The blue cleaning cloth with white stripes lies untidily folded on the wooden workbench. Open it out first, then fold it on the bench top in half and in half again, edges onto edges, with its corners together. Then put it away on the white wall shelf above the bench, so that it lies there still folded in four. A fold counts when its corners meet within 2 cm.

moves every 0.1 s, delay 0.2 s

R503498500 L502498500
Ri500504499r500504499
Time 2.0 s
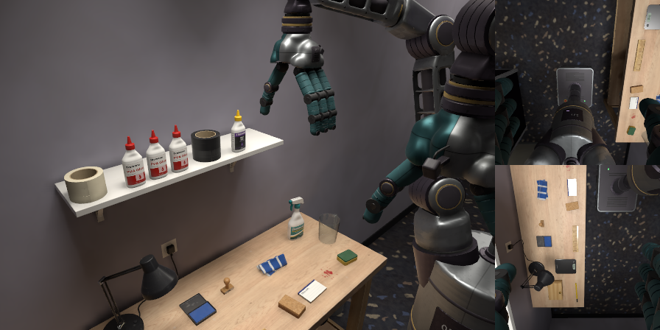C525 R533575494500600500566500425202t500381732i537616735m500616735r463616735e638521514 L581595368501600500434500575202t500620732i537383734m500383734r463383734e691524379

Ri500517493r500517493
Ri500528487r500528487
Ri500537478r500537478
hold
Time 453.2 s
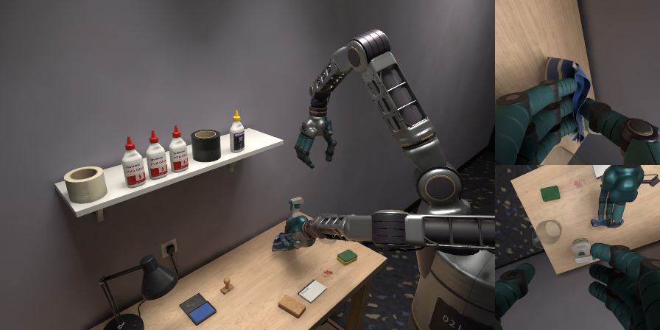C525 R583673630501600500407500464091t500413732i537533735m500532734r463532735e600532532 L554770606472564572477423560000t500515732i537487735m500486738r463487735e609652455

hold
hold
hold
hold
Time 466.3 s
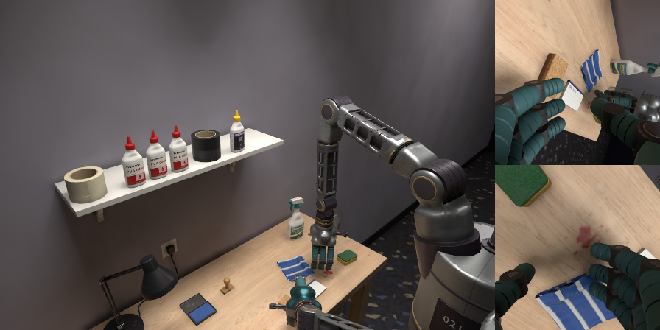C525 R591794582500600500492500400091t500413732i537533735m500532734r463532735e593595583 L551770502505557582504418557041t500536732i537466735m500467735r463466735e618671359

R511502501500483500500e495506499
R511502501500483500500
R510501500500483500500
R511501501500485500500e494506498
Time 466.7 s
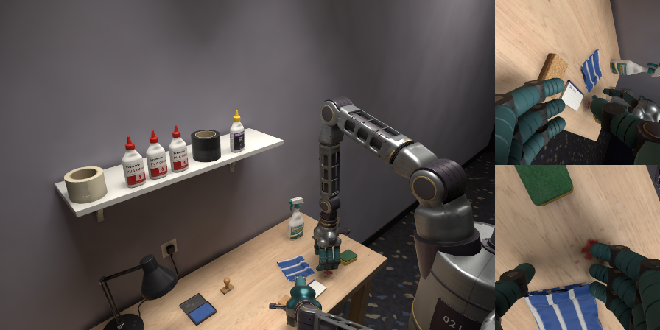C525 R595796583500600500519500402091t500413732i537533735m500532734r463532735e594597584 L551770502505557582504418557041t500536732i537466735m500467735r463466735e618671359

R507500501501491500500e491505496
hold
R501498499500500499500
hold
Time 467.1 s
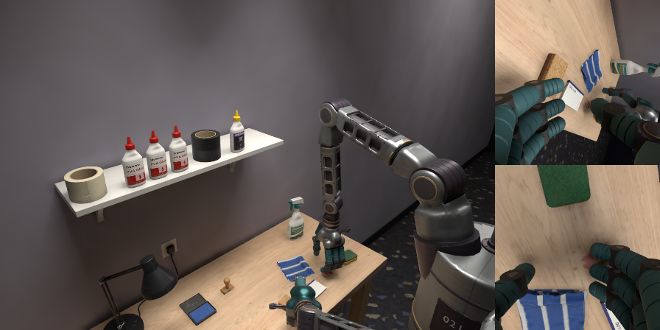C525 R598797583499600500536500407091t500413732i537533735m500532734r463532735e592598583 L551770502505557582504418557041t500536732i537466735m500467735r463466735e618671359

R501499500500500500500
hold
hold
R496496500500508500500t500509500i500496499m500498500r500497500
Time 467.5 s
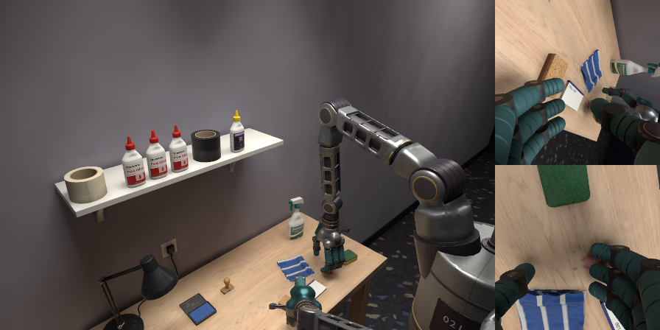C525 R598797583500600500536500407091t500413732i537533735m500532734r463532735e592598583 L551770502505557582504418557041t500536732i537466735m500467735r463466735e618671359

R490494500500516500500t500515500i500494499m500496500r500495500
R486492501500519500500t500518500i500494499
R486493500500519500500t500514500i500495500m500496500r500495500
R486493501500519500500t500512500m500496500
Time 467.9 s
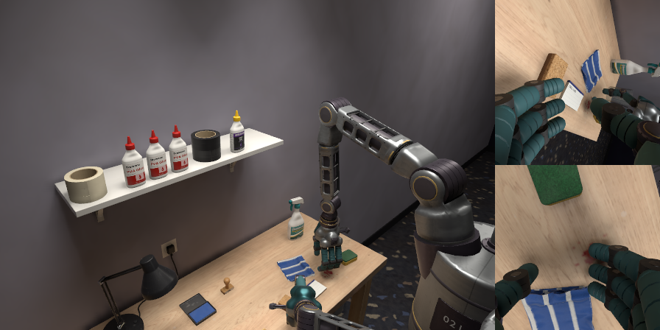C525 R595796583500600500522500402079t500422732i537529734m500530734r463529735e591597583 L551770502505557582504418557041t500536732i537466735m500467735r463466735e618671359

R487493501500519500500t500512500
R487493501500518501500t500512500
R487493500500518501500t500512500
R487493500500518500500t500512500
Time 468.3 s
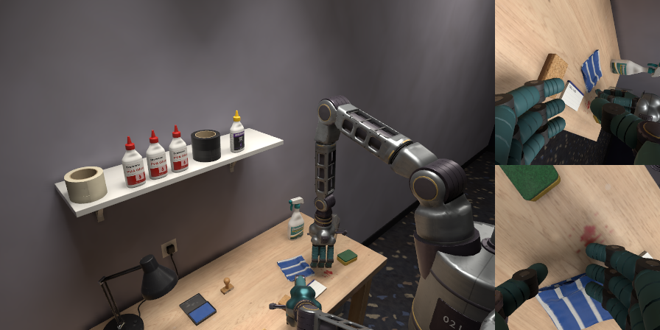C525 R589793584501600500493500400060t500437732i537526735m500526734r463526735e590595581 L551770502505557582504418557041t500536732i537466735m500467735r463466735e618671359

R486493500500518500500t500512500
R486494500500518500500t500512500
R487495501500519501500t500513500
R486496502500519501500t500513499
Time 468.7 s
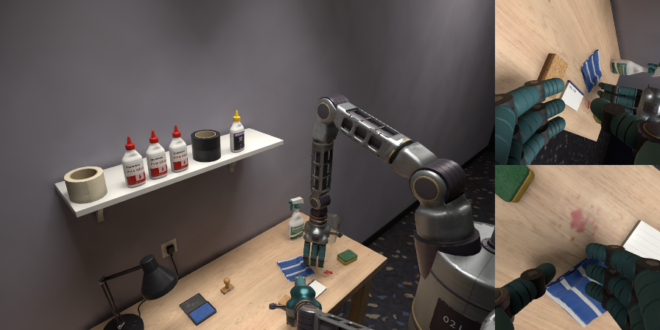C525 R583791584501600500466500406047t500450732i537525735m500526734r463526734e587592578 L551770502505557582504418557041t500536732i537466735m500467735r463466735e618671359

R484497503500518500500t500513500
R482499503500518500500t500512500
R482500503500518500500t500501500i500499500m500499500r500499500
R483501503501518500500t500501500i500499500m500500501r500499500
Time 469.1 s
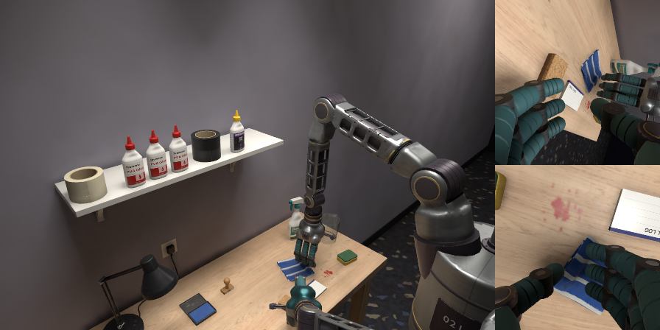C525 R576790584500600499442500419032t500465732i537525735m500525734r463526734e584592576 L551770502505557582504418557041t500536732i537466735m500467735r463466735e618671359

R482500503501518500500t500501500i500499500m500501500r500501500
R483500503500518500500t500505499m500499500r500499500
R483500504500519501500t500502500i500501500m500499500r500501500
R483502504501519501500i500501500r500499500
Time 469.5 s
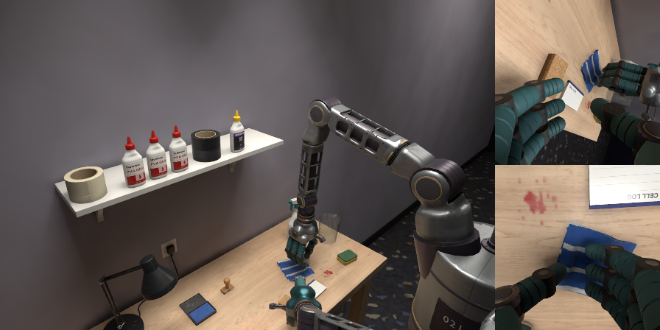C525 R568791586501600500421500438029t500468732i537525735m500526735r463525734e579593572 L551770502505557582504418557041t500536732i537466735m500467735r463466735e618671359

R485503504501517500500t500503499i500499499m500498499r500498499
R490506502500511500500t500501500i500499500m500500499r500499500
R495509501t500503499m500499499e490515496
R500511500t500504499i500498500m500498500r500498500
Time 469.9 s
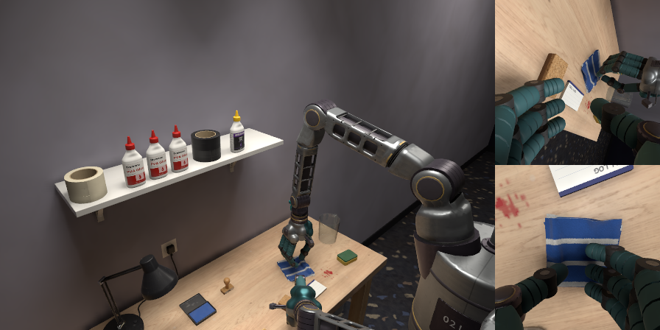C525 R561793587501600499408500461025t500470731i537525734m500524734r463524734e574596568 L551770502505557582504418557041t500536732i537466735m500467735r463466735e618671359

R500510500501500501500t500506498i500497499r500497499
R502506500m500498500
Rt500498501i500502500m500503500r500502500
Rt500497502i500503501m500503501
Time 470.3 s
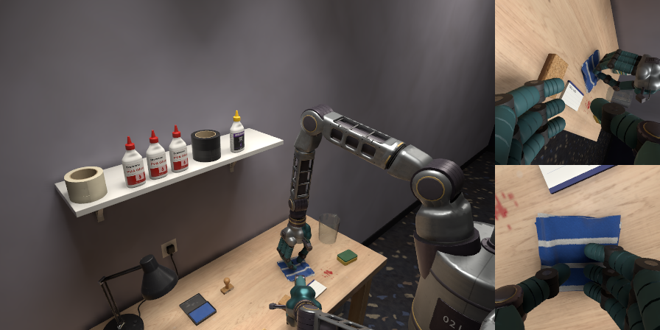C525 R560798587501600499407500463019t500475730i537523734m500522734r463522734e571601568 L551770502505557582504418557041t500536732i537466735m500467735r463466735e618671359

hold
Rr500502501
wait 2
R502498500
hold
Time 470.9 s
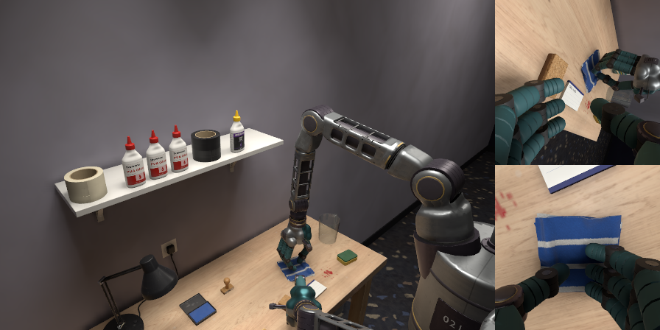C525 R560798588500600500407500463025t500472732i537525735m500525735r463525735e572601568 L551770502505557582504418557041t500536732i537466735m500467735r463466735e618671359

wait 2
R502501500
R502503500
R502504500
R501504500
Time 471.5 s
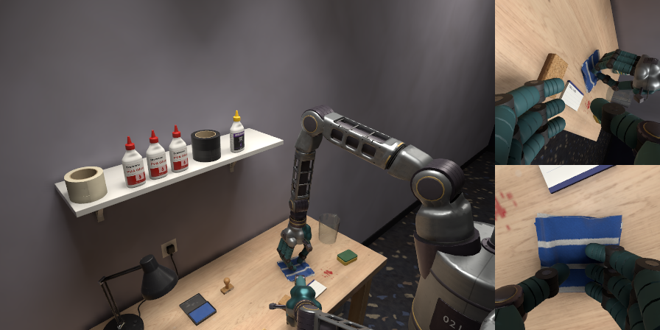C525 R560799588500600500407500463025t500472732i537525735m500525735r463525735e572601569 L551770502505557582504418557041t500536732i537466735m500467735r463466735e618671359

R501504500
R501504500
hold
R502500499
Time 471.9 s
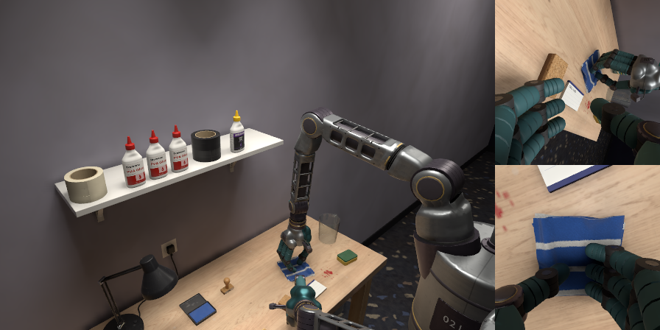C525 R560801588500600500407500463025t500472732i537525735m500525735r463525735e571604569 L551770502505557582504418557041t500536732i537466735m500467735r463466735e618671359

hold
hold
hold
R502500500i500501500
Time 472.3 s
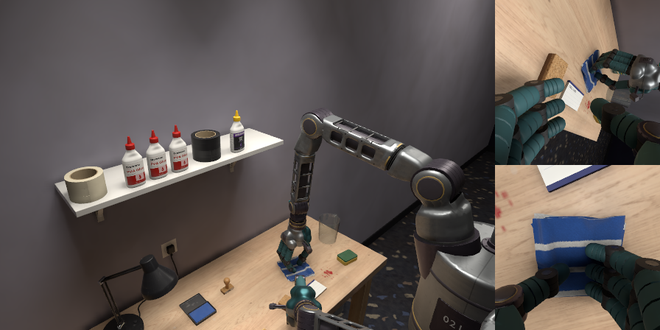C525 R560802588500600500407500463024t500472732i537525734m500525735r463525735e571604569 L551770502505557582504418557041t500536732i537466735m500467735r463466735e618671359

R502501500
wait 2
R507501502500497500500
R512500505500495500500t500499500
R516500508500494500500
R516501508500495500500
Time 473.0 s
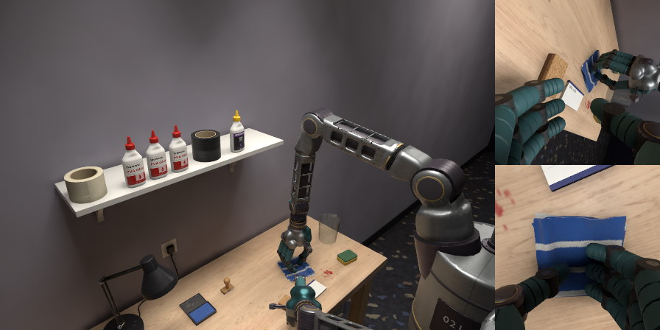C525 R561802588500600500408500460024t500473732i537525734m500525735r463525735e572605570 L551770502505557582504418557041t500536732i537466735m500467735r463466735e618671359

R516500508500495500500
R516500508500495500500
R516501508500494500500
R515500508500494500500
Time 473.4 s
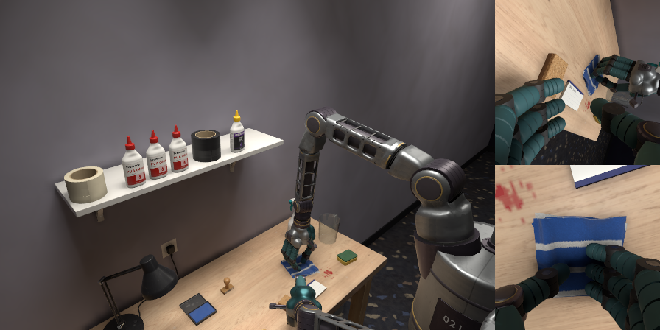C525 R567802592500600500412500453024t500472732i537526734m500525735r463525735e576604574 L551770502505557582504418557041t500536732i537466735m500467735r463466735e618671359

R515500508500494500500
R516500508500495500500
R516500507500495500500
R516500508500495500500i500500501
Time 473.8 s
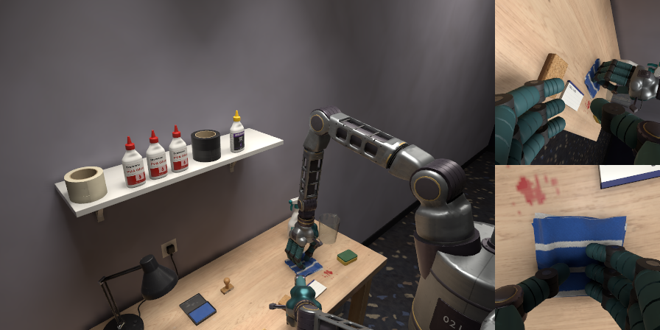C525 R572802595500600500416500445024t500472732i537526734m500525735r463525735e581604578 L551770502505557582504418557041t500536732i537466735m500467735r463466735e618671359

R515500507500494500500t500498501
R516500508500494500500m500501499r500500499
R516500507500495500500
R515501507500495500500
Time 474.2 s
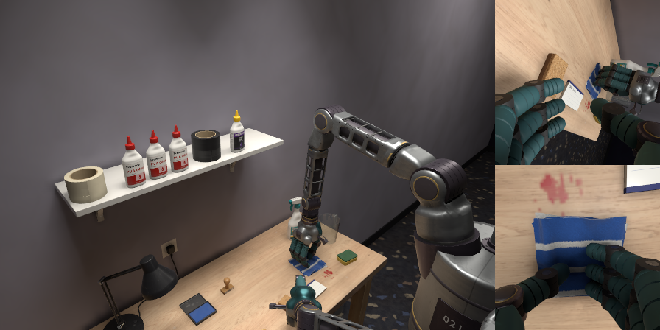C525 R577802598500600500421500439025t500472732i537526735m500525735r463525735e587604581 L551770502505557582504418557041t500536732i537466735m500467735r463466735e618671359

R510500504
Rt500499501m500500501r500500501
hold
Ri500500499m500499501
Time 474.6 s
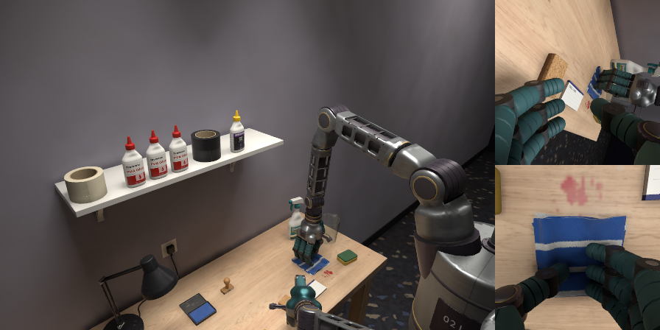C525 R581802600500600500424500434026t500472732i537526735m500526734r463525734e591604584 L551770502505557582504418557041t500536732i537466735m500467735r463466735e618671359

hold
R504501497
R510501491
R516500484
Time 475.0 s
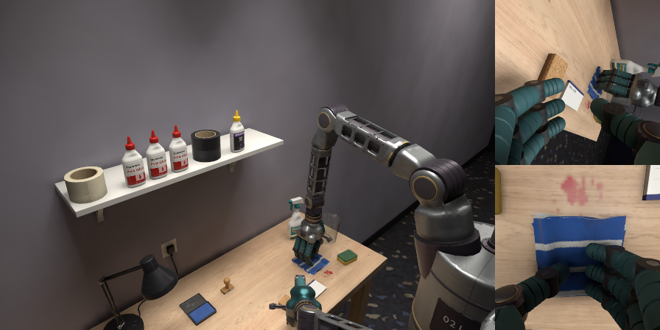C525 R581802600500600500424500435025t500472732i537525734m500525735r463525735e591604584 L551770502505557582504418557041t500536732i537466735m500467735r463466735e618671359

R518500481
R518501480t500499500
R518501480
R518501481i500500501
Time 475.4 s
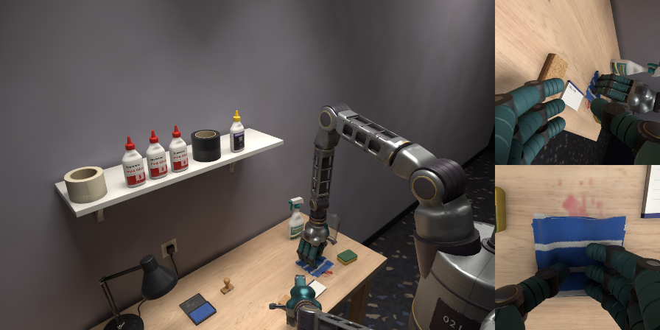C525 R586802595500600501424500435025t500472732i537525734m500525735r463525735e593603585 L551770502505557582504418557041t500536732i537466735m500467735r463466735e618671359

R518501481
R518501480m500501500
R518501480
R518501481e507505505
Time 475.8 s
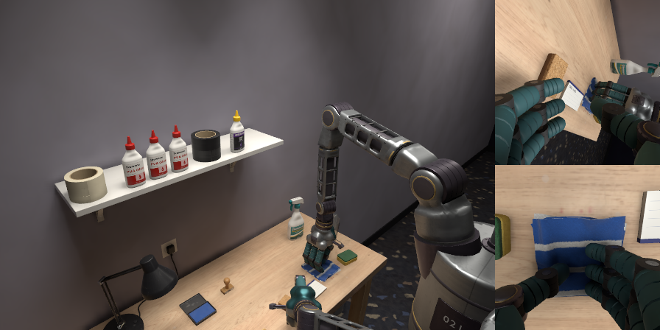C525 R593802587500600501424500435024t500472732i537525734m500525735r463525735e596603587 L551770502505557582504418557041t500536732i537466735m500467735r463466735e618671359

R518501481t500499500e507506505
R518501480499500499500e507506505
R517501480i500502501e507507505
R518501480e507507505
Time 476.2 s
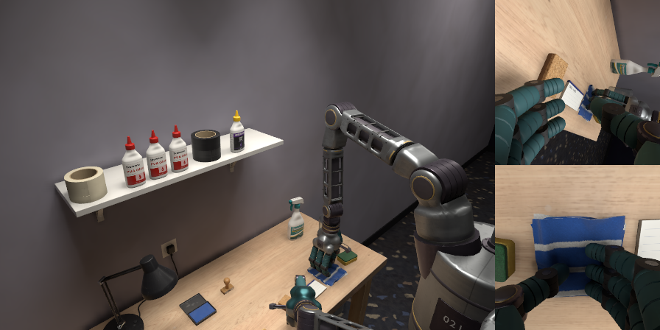C525 R599802580500600501424500435025t500472732i537524734m500525734r463525735e599603589 L551770502505557582504418557041t500536732i537466735m500467735r463466735e618671359

R518501481r500501500e505507504
R517501481
R515501481499502500500
R513501482499504500500
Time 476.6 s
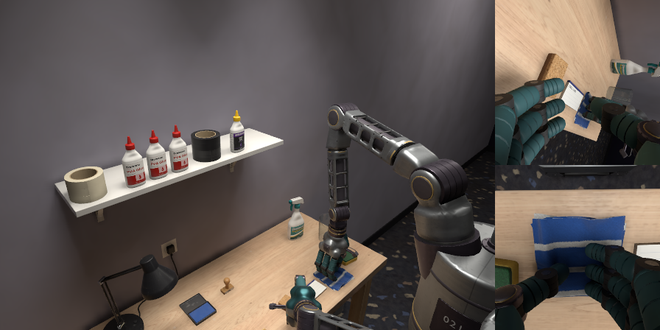C525 R605802572500600501425501434025t500471732i537525735m500525734r463525734e603604591 L551770502505557582504418557041t500536732i537466735m500467735r463466735e618671359

R512501483499505500500i500502500
R511501484500506500500i500503500
R511501484500506500500t500501500
R510501484499506500500
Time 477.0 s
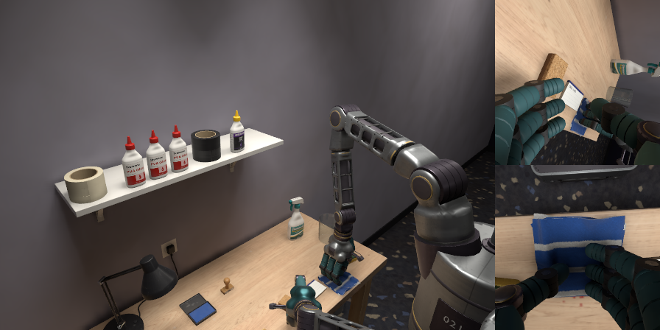C525 R610802566500600500421500439025t500472732i537525734m500525734r463525734e605606592 L551770502505557582504418557041t500536732i537466735m500467735r463466735e618671359

R510501484499506500500i500502501
R509501484499506500500m500501500e508509505
R509501483499506500500t500499500i500501501
R509501486500505500500
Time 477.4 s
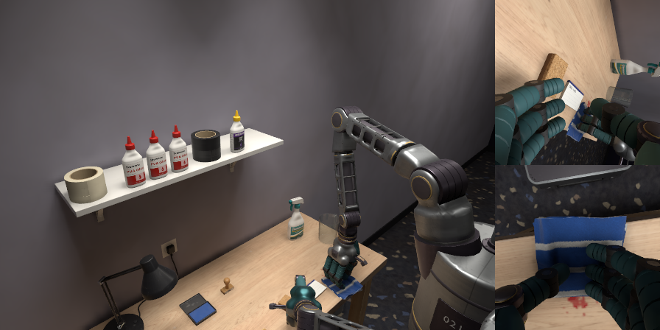C525 R613802560500600501416500446024t500472732i537526734m500525734r463525734e608608594 L551770502505557582504418557041t500536732i537466735m500467735r463466735e618671359

R505501492500503500500m500501501
R503501497i500501501
hold
hold
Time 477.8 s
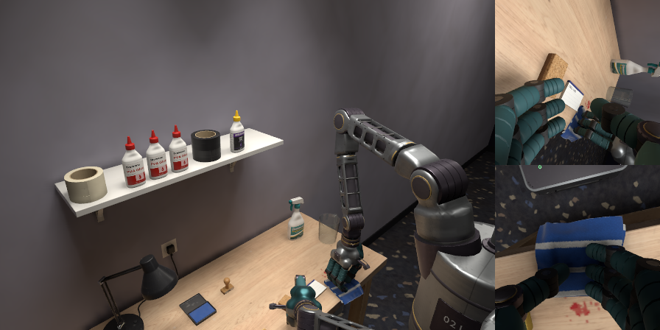C525 R615802555500600501413501451025t500472732i537525734m500525734r463525734e611611595 L551770502505557582504418557041t500536732i537466735m500467735r463466735e618671359

hold
hold
Rt500499501
hold
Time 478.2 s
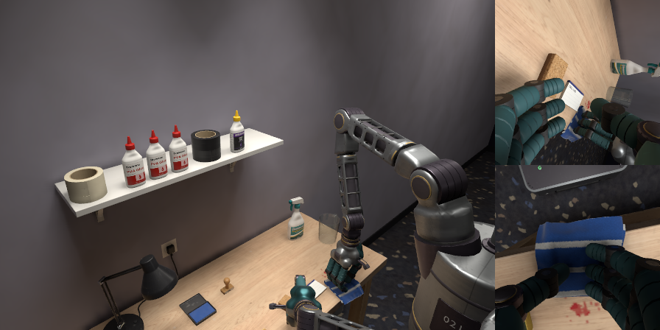C525 R615802556500600500413500451025t500472732i537525735m500525735r463525734e611611595 L551770502505557582504418557041t500536732i537466735m500467735r463466735e618671359

hold
hold
R502498498
R502494498i500501501r500501501
R502491499
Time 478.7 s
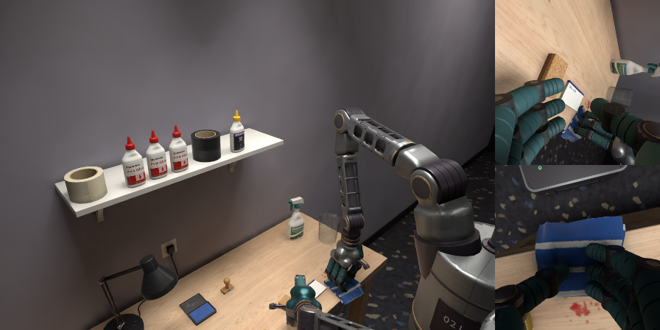C525 R615801556500600500413500451025t500472732i537525735m500525735r463525734e611610595 L551770502505557582504418557041t500536732i537466735m500467735r463466735e618671359

R501488500t500501500i500499500r500499500
R501485502i500499499m500499499r500499499
R500479504500501500500
R498469508500502500500e503466493
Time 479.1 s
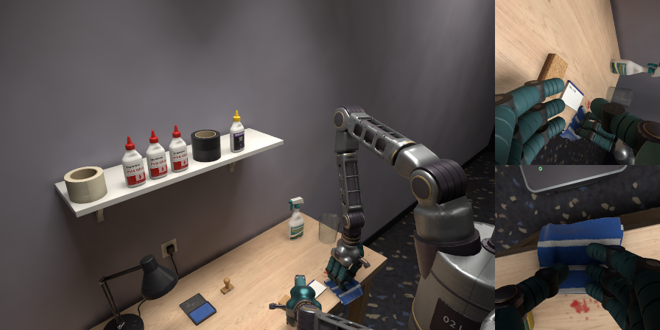C525 R615799555500600500413500451026t500471732i537526735m500526735r463526735e611607595 L551770502505557582504418557041t500536732i537466735m500467735r463466735e618671359

R496460511499502500500e503455488
R496456515499502500500
R493455519500503500500
R491455524500503500500
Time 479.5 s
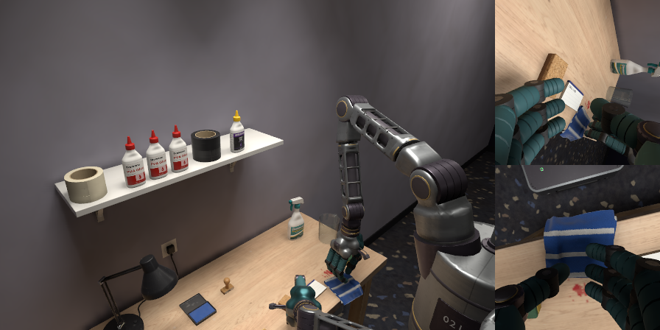C525 R614787558501600500412501453024t500472732i537525735m500525734r463525734e612593592 L551770502505557582504418557041t500536732i537466735m500467735r463466735e618671359

R489455527499503500500
R488454530499503500500
R488454530500503500500
R488454530500503500500
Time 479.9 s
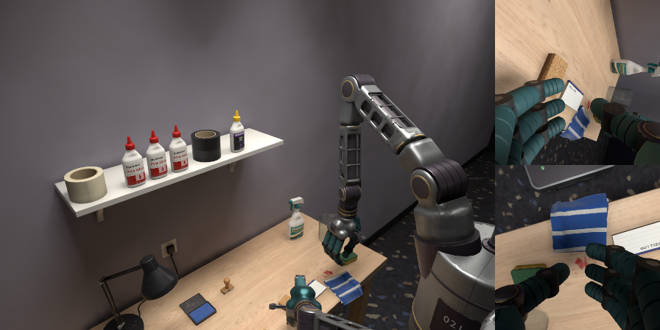C525 R610768567500600500410500457024t500472732i537525735m500525734r463525734e612570581 L551770502505557582504418557041t500536732i537466735m500467735r463466735e618671359

R488455529500503500500
R488454530500503500500
R488454530500503500500e491471465
R488454531
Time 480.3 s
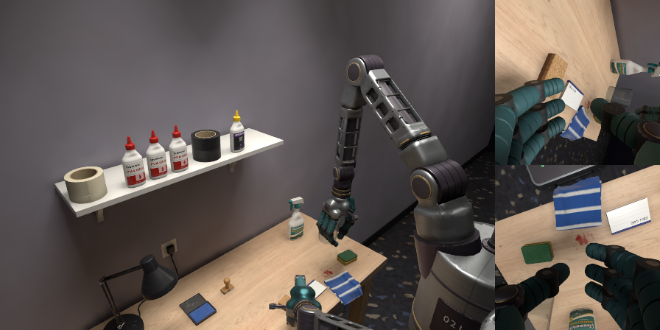C525 R605750580500600500408500461024t500472732i537525735m500525734r463525734e611551567 L551770502505557582504418557041t500536732i537466735m500467735r463466735e618671359

R488455530500502500500
R489455529
R489454529
R489454530
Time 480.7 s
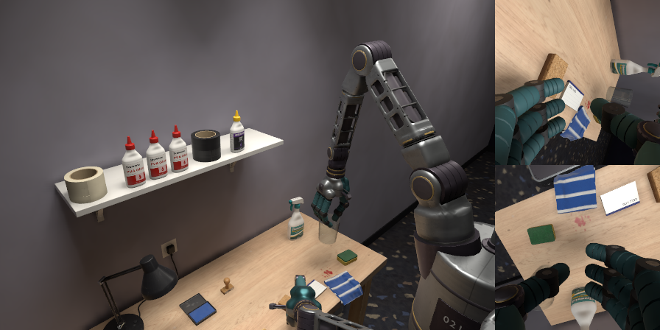C525 R599731592500600499407500464024t500472732i537525735m500525734r463525734e611539553 L551770502505557582504418557041t500536732i537466735m500467735r463466735e618671359

R490454530
R489454530
R489454530
R489454530
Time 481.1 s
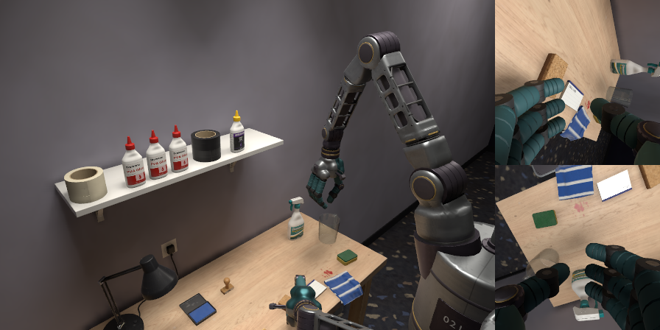C525 R594712604500600499407500464024t500472732i537525735m500525734r463525734e613532544 L551770502505557582504418557041t500536732i537466735m500467735r463466735e618671359

R489454530
R489454529
R489454529
R489454530
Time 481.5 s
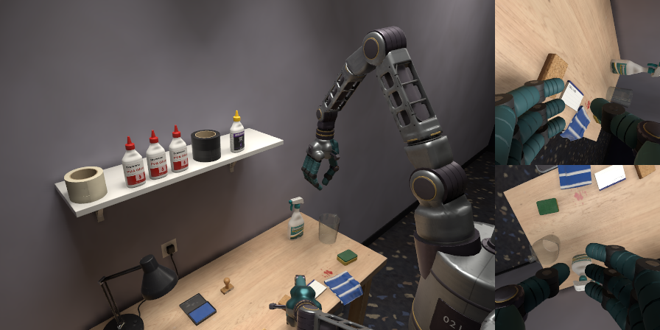C525 R589693616500600499407500464024t500472732i537525735m500525734r463525734e615528540 L551770502505557582504418557041t500536732i537466735m500467735r463466735e618671359

R490457528
R494473518
R499490507
hold
